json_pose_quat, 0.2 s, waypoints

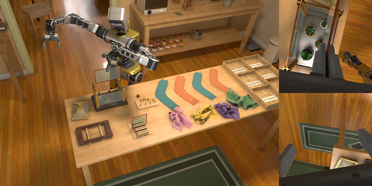R 445 -429 316, 28 9 -96, -93 27 -24, 110. L 356 134 307, 35 -21 -91, -53 -85 0, 3. Base. Camera 1357 1179 1449, -58 -42 -69, -61 79 3
{"right": {"position": [0.445, -0.429, 0.316], "rotation": [0.138, -0.602, 0.785, -0.050], "gripper": 0.110}, "left": {"position": [0.356, 0.134, 0.307], "rotation": [0.055, 0.941, -0.269, 0.200], "gripper": 0.003}, "base": [0.000, 0.000, 0.000]}

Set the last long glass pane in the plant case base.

{"right": {"rotation": [0.139, -0.602, 0.785, -0.051]}, "left": {"position": [0.346, 0.098, 0.289], "rotation": [0.057, 0.939, -0.273, 0.201], "gripper": 0.000}}
